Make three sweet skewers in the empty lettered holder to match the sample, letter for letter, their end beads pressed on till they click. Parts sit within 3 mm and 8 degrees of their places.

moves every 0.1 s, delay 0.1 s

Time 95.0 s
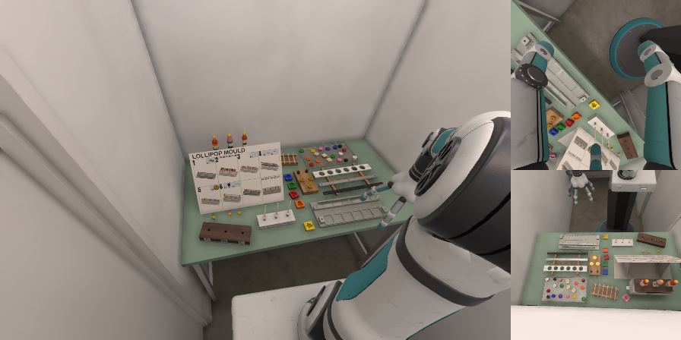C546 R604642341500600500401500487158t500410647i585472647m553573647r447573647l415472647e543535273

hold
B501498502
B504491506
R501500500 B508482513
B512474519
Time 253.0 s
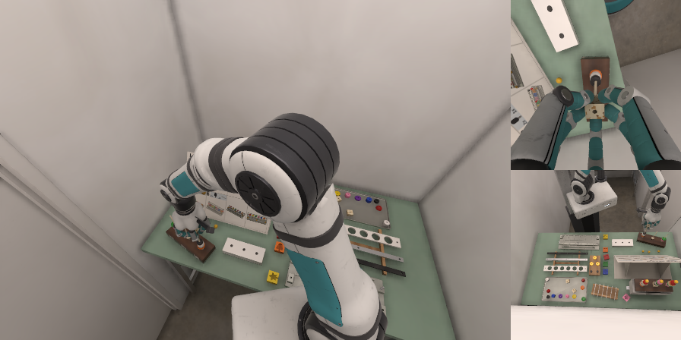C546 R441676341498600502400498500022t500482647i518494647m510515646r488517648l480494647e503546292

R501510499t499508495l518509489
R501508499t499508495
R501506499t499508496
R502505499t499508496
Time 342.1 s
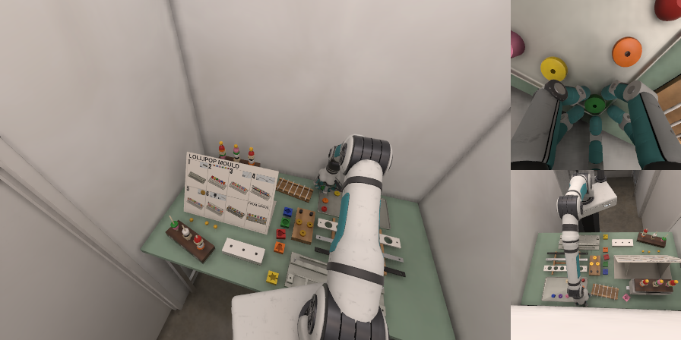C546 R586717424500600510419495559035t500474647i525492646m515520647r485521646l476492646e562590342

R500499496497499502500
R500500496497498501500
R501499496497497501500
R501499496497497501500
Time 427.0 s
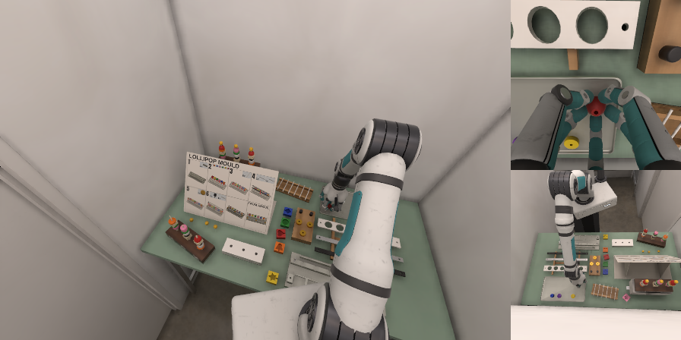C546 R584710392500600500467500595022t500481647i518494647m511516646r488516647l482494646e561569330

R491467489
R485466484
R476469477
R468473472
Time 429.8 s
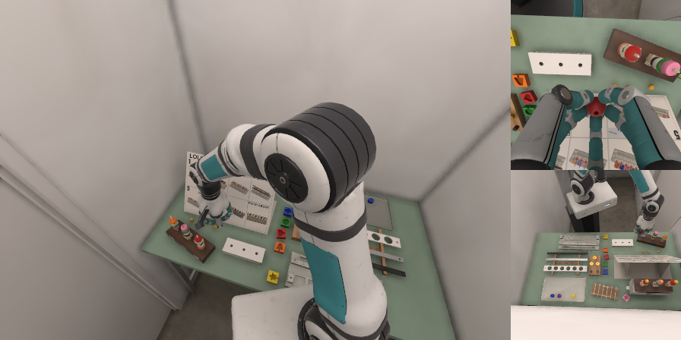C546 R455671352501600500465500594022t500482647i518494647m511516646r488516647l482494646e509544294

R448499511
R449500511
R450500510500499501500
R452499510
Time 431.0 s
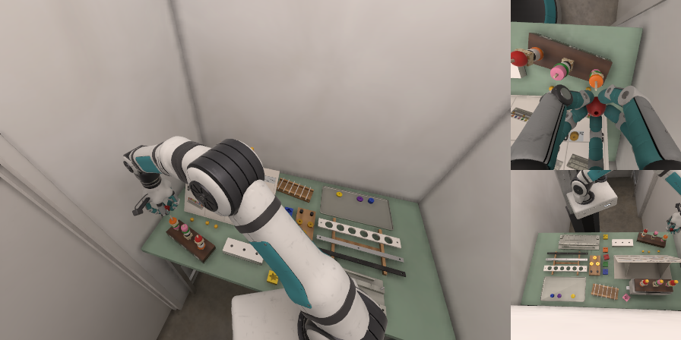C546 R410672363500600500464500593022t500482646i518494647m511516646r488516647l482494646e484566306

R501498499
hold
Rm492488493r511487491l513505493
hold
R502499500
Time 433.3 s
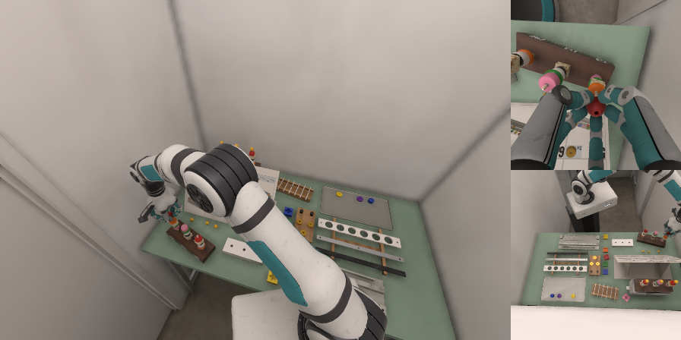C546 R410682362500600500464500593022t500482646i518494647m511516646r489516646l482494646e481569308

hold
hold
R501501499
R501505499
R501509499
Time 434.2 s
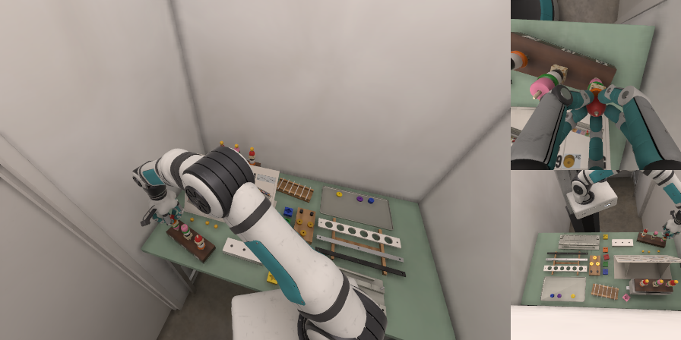C546 R411688362500600500464500593022t500482646i518494647m511516646r489516646l482494646e480572309

R501503499
hold
hold
hold
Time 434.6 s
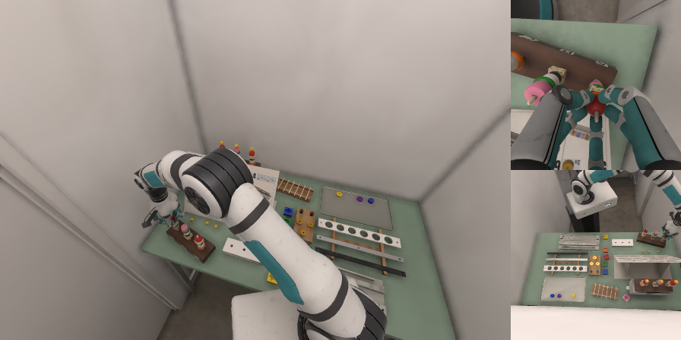C546 R411690362500600500464500593022t500482646i518494647m511516646r489516646l482494646e480573309

Rt500505497i492503496m495495497r505492496l506502497
Rt500499500i499500500m500499500r500499500l501500500
Ri501500500m501500500r500501500l499500500
Rm501501500r500501500
Rt500500499i501500499r500501499l499500499
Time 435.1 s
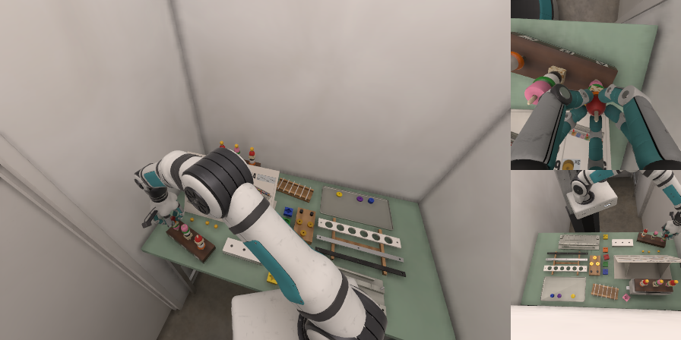C546 R411690362500600500464500593025t500480647i519494647m512517647r488517647l480493647e480573309

Rt500499499m500501499r499501499
Rt500495499i505498499m503504499r497504499l495498499
Rt500494500i505498500m504505500r497504500l495498500
Rm503504501r498503501
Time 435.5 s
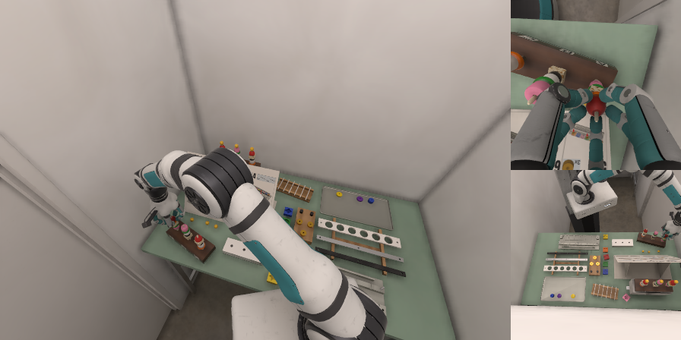C546 R411690362500600500464500593030t500477646i522493646m514519646r486520646l478493645e480573309

Rm501501501l498500501
R501498499
R501495499r500499500
R501490499
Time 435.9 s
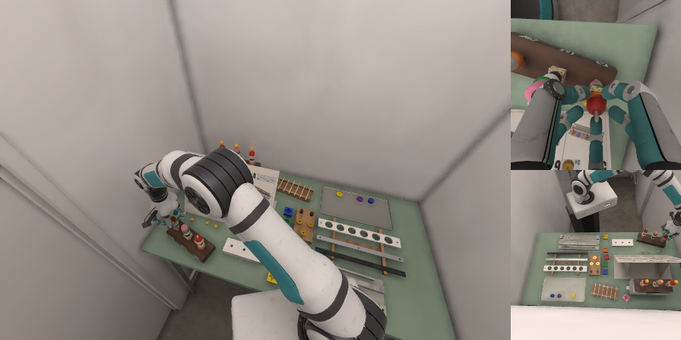C546 R411690362500600500464500593036t500474646i525492647m515522647r485522647l475492646e480572309

R501485499
R501479500
R501474500
R502475499
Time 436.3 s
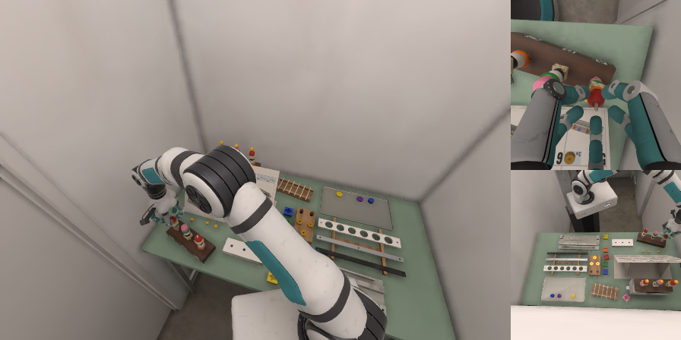C546 R410683362500600500464500593036t500474646i525492647m515521647r485521647l475492646e482569307

R501481499
R501489499
hold
R501498499
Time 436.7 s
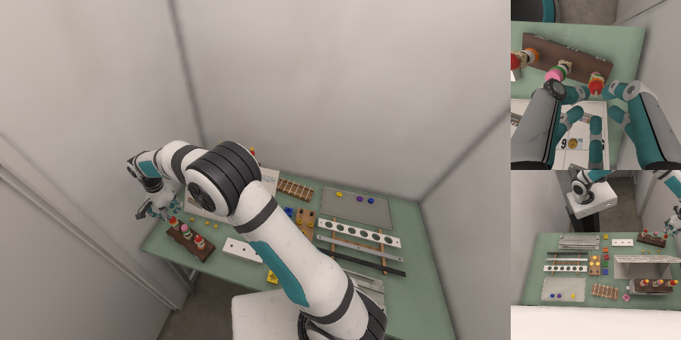C546 R410676362500600500464500593036t500474646i525492647m515521647r485521647l475492646e483567307

hold
hold
R505499499500499500500r501499499
R510499500500497500500t500503499i495502498m497495498r504495497l505501498
R516498502500495500500t500501500i499501500m499499500r501499500l501500500
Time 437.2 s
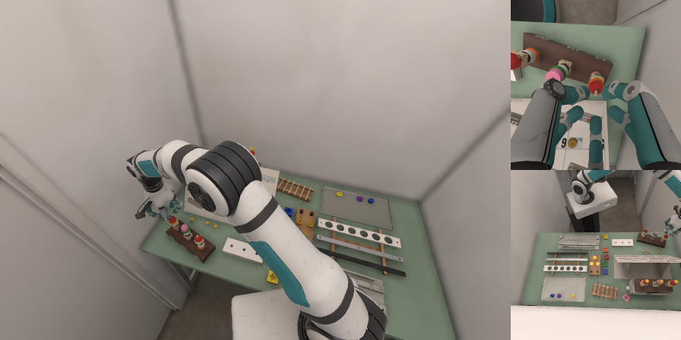C546 R411676362500600500463500593035t500474646i525492647m515521647r485521647l475492646e484566306

R523498503500493500500i498501499m499498499r501498499l502500499
R531498504500490500500t500504498i494502497m496495497r504495497l506502497
R537499505500488500500t500499500i500499500m500500501r500500501l499500500
R542499506500487500500t500503499i496501499m497496499r503496499l504501499
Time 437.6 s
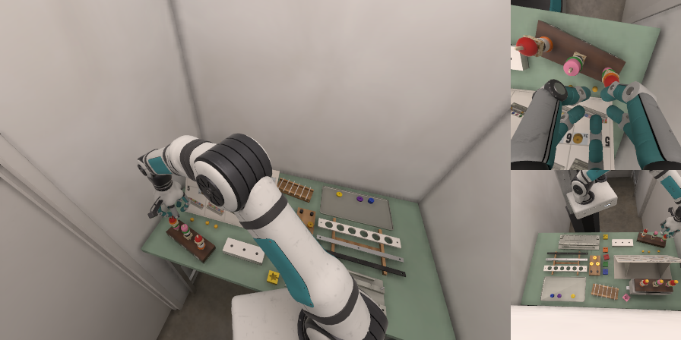C546 R422676364500600500452500588027t500477645i520494645m512517645r488516644l480493644e490561306

R544501506500487500500t500505498i492502497m495493497r505494497l507502497
R543505506500486500500t500509496i488504494m492489493r507490493l512504494
R539509506500485499500t500497502i505499502m503505502r496505502l496499502
R531515505501485499500
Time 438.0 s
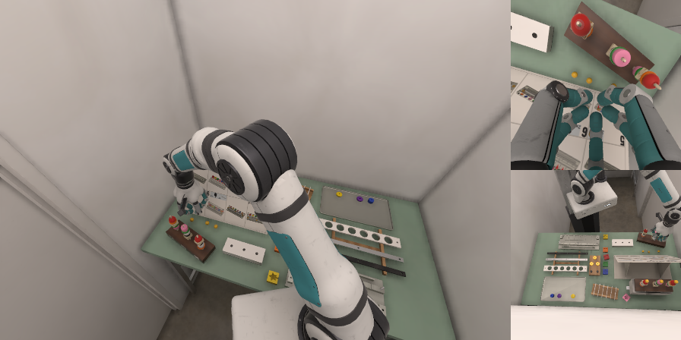C546 R439678367499600500435500576012t500482643i512496641m507510641r493510641l487496641e498556307

R523520504501486500500l490497505
R517528503500487500500t500498501
R513535503500488500500
R509537502500493500500
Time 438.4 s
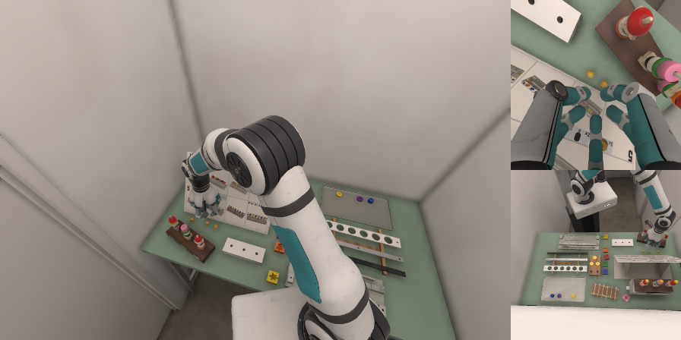C546 R448689369500600500421500561032t500475647i523493646m514520647r486519646l477493646e498559312

R505534501
R503530500
R502527499
R502523499
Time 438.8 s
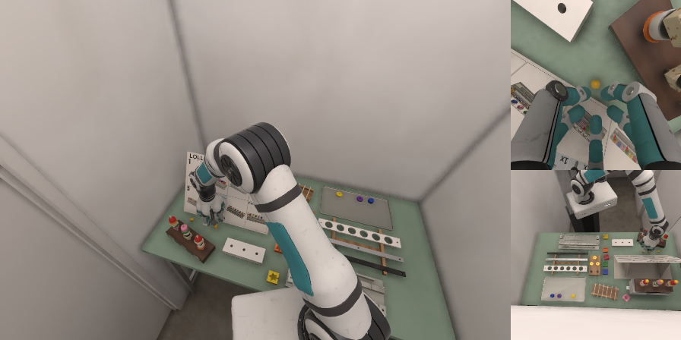C546 R450703370500600500418500558032t500476647i523493646m514520647r486519646l477493646e494566317

R501519500
R502515500
R502512499
R501507499
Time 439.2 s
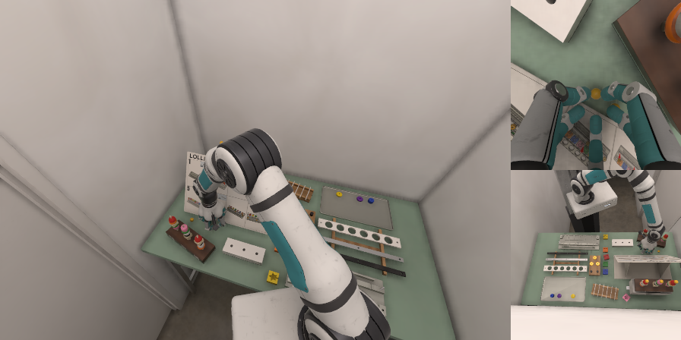C546 R451712370500600500419500558032t500476647i523493646m514520647r486519646l477493646e492570320

R501504499
hold
hold
hold
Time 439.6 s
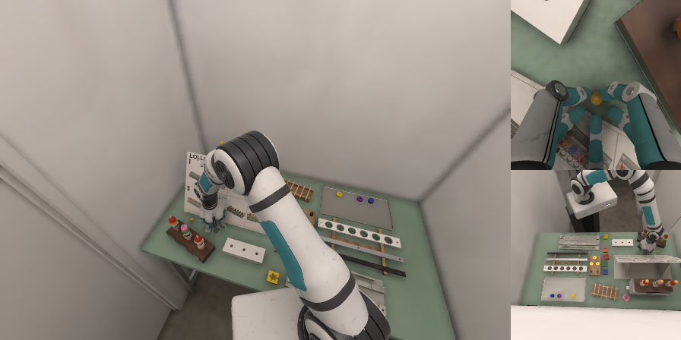C546 R451714370500600500419500558032t500476647i523493646m514520647r486519646l477493646e492571320

R500500499t500503500i498501500m498497500r502498500l502501500
R500501499500499500500t500505500i496501500m497496500r503496500l504501500
R500504499
R501505499t500501499i499500499m499498499r501498499l501500499
R501506499t500505498i494502497m496494497r504494497l506502497
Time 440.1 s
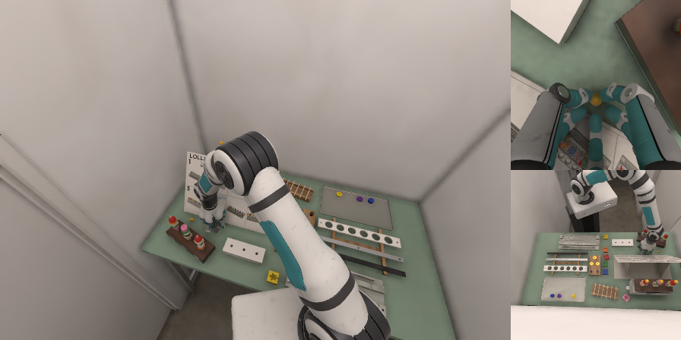C546 R450715370500600500418500557024t500480647i520494646m511516647r488516647l480494646e491573321

R501505499t500501500i499500500m500499500r500499500l501500500
R501503499t500503499i496501499m497496498r503497498l504501499
R501501499t500505498i493502497m495493496r505494496l507502497
R501500499t500509495i488504493m492489493r508490493l512504493
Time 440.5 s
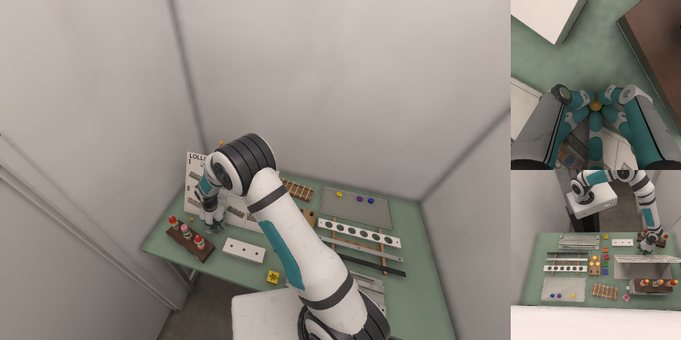C546 R450717370500600500418500557017t500482645i517494645m509513645r490513645l483494645e490574321

Rt500497501i503499502m503504502r497503502l497499502
Rt500495503i506498504m505507504r495506504l494498504
Rt500494504i507498505m506508505r494507505l493498505
Rt500497501i504499502m503504502r497504502l496499502
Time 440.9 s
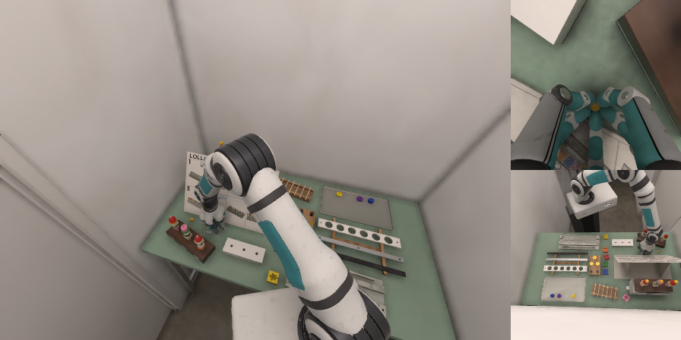C546 R450717370500600500418500557019t500482646i517494646m510514646r490514645l483494646e490574321

Rt500497500i503499500m502503500r498503500l497499500
hold
hold
hold
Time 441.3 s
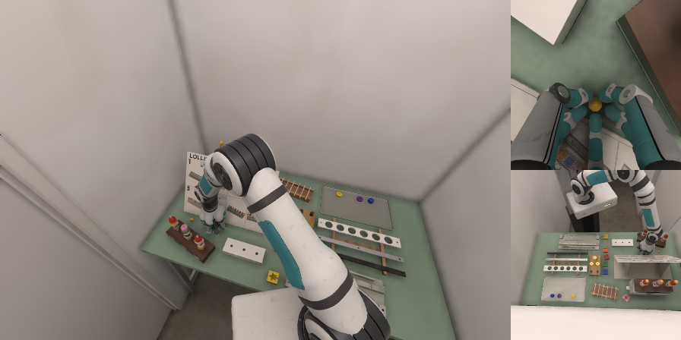C546 R450717370500600500418500557028t500478647i521493646m513518647r487518646l479493647e490574321

hold
hold
R501500499
R502501499
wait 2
R501499499
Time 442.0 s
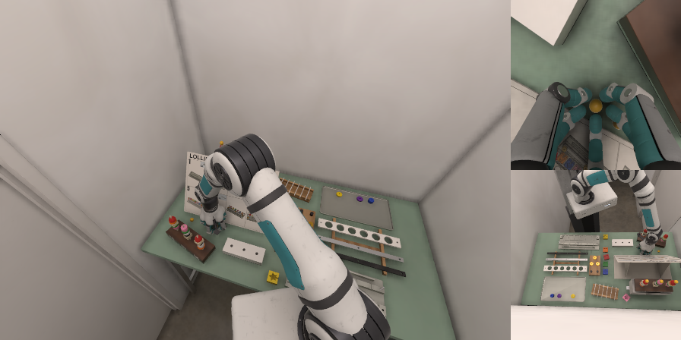C546 R451718369500600500418500557028t500478647i521493646m513518647r487518646l479493647e490574322

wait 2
Rt500504500i497501500m498497500r502498500l503501500
R501500499t500505500i496501500m497496500r503497500l505502500
Rt500505500i496501500
Rt500505500i495502500m497496500r503497500l505502500
Rt500505500i495502500m497496500r502496500l505502500
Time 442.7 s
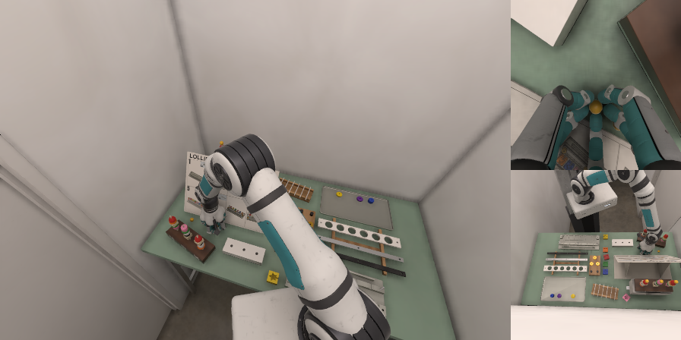C546 R451718369500600500418500557019t500483647i517494647m511514647r489515646l484495647e490574322

Rt500505500i495502500m497496500r502496500l505502500
Rt500501500i495502500m499499500r502496500l501500500
Rt500503498i496501498m497496497r502497498l505501497
Rt500507496i492502495m494492494r505493495l509503494
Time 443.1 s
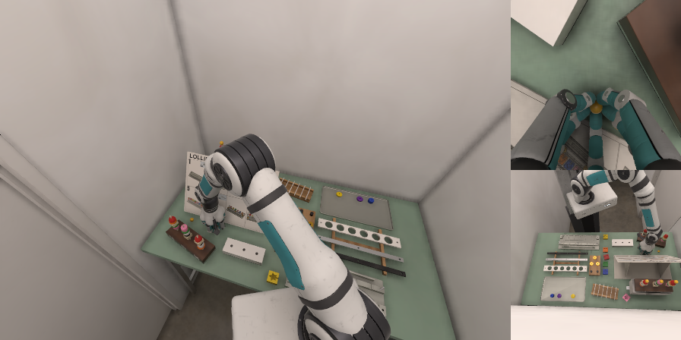C546 R450718369500600500418500557015t500485647i514496648m509513647r490513647l485495648e490574322

Rt500509495i489503493m493490493r507491493l512504493
hold
Ri490503494r506492495
hold
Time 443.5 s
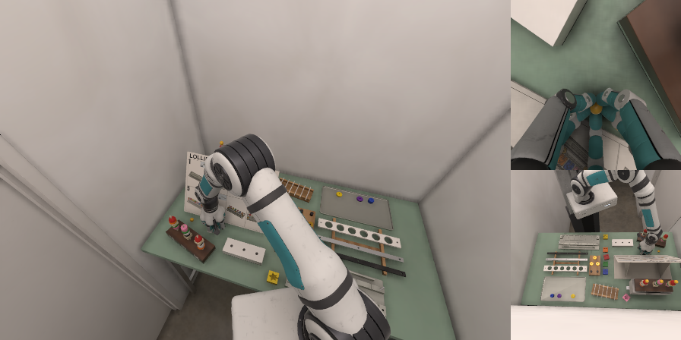C546 R451718369500600500418500557013t500486647i513496647m509512647r491512646l486495647e490574322

hold
hold
hold
R501496500t500510494i487504492m492488492r508490492l514505492
R501493500m491487491r509489492l514506491
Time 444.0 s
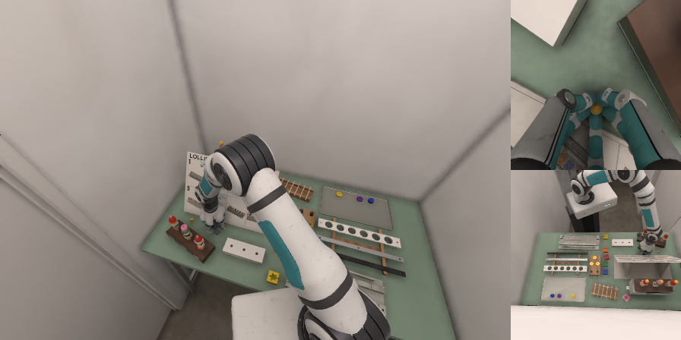C546 R451718369500600500418500557013t500487647i513496646m509512646r491512646l486495647e490574321

R501488499i486505491
R501483498t500510494
R501477499
R501471500
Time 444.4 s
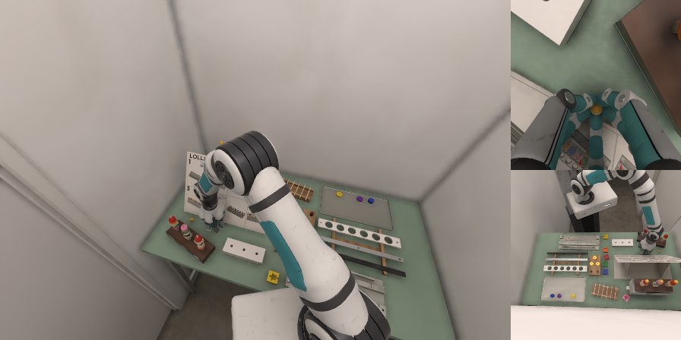C546 R450711369500600500418500557013t500487646i513496646m509512646r491513646l487496646e492570319

R502466499
R502462498
R501459498
R501458498
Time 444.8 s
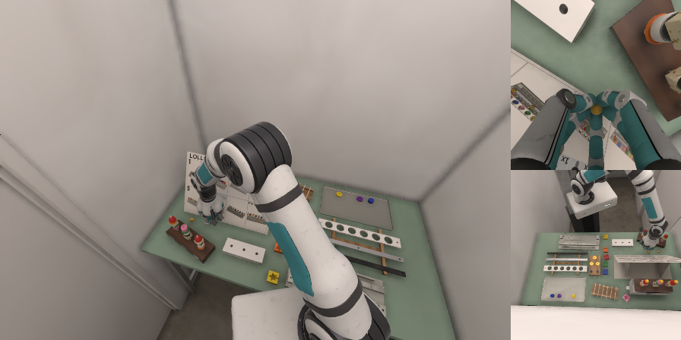C546 R451696369500600500418500557013t500487646i513496646m509512646r491513646l487496646e497561313

R500458497
R499459494
R496464486
R494470476
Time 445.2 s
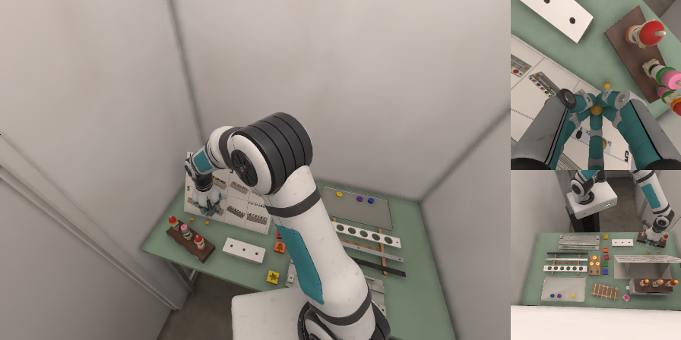C546 R449679366500600500418500557013t500487646i513496646m509512646r491513646l487496646e502553305

R491480468
R489489464
R489495464
R490496466
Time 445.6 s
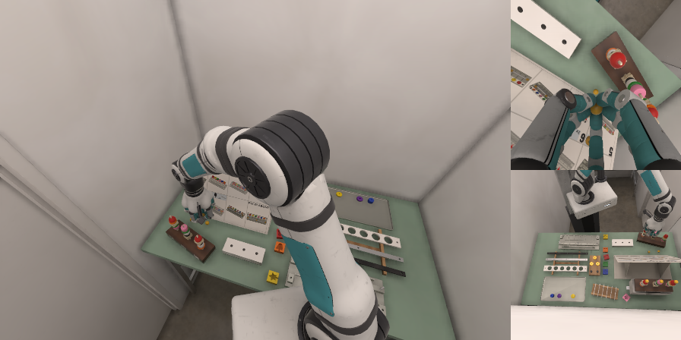C546 R445673352500600500418500557013t500487646i513496646m509512646r491513646l487496646e503548297

R492497471
R494496477
R496497484t500509495m490487491r509488491
R497498491
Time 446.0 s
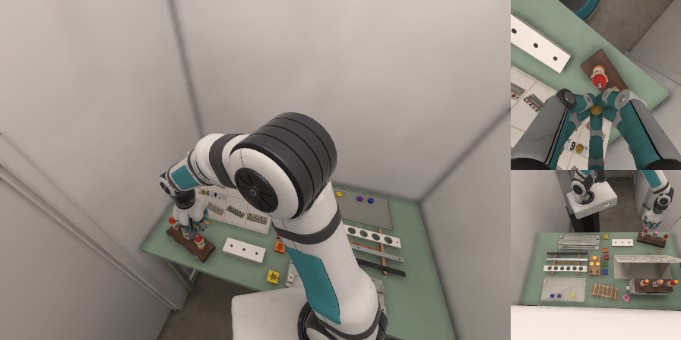C546 R441672342500600500418500557012t500487646i513496646m509512646r491513646l487496646e503546292

R499499495
hold
hold
hold
R502501500
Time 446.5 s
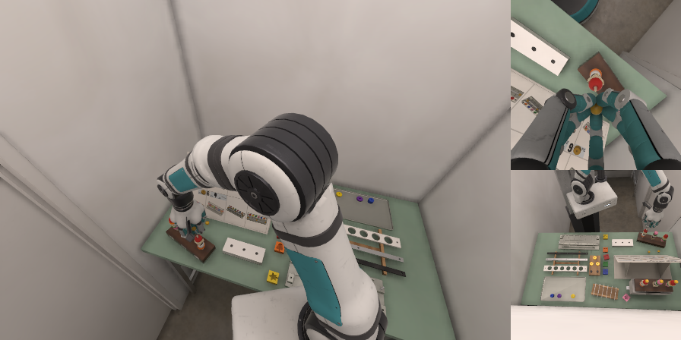C546 R441672341500600500418500557012t500487646i513496646m509512646r491513646l487496646e503546292

R502503500
R502507499
R502509498
R502510498
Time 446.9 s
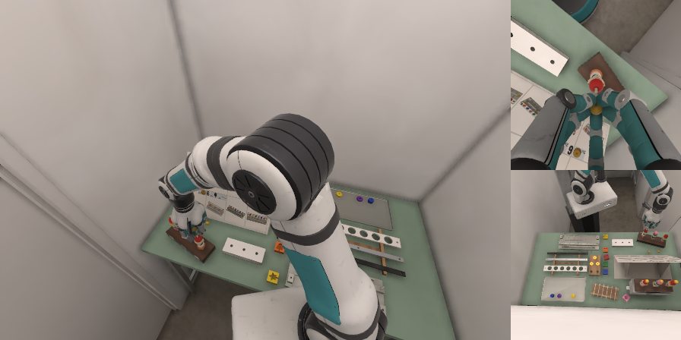C546 R441675341500600500418500557012t500487646i513496646m509512646r491513646l487496646e502546293

R501510499
R501509499
R501507499
R501506499
